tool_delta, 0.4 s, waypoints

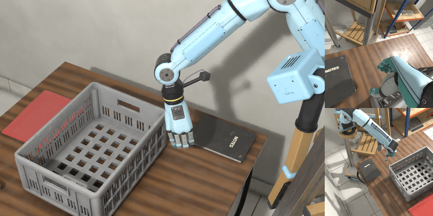R 90 1043 1037, 12 92 38, 19 35 -92, 63, tips 15 8 125, 21 86 126, 4 86 125, -13 86 121, -27 89 109. Camera 1935, 1 67 74, 100 -2 0

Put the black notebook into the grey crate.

R562494557491507538506t500497500i500503500m500503500r500503500l500503499
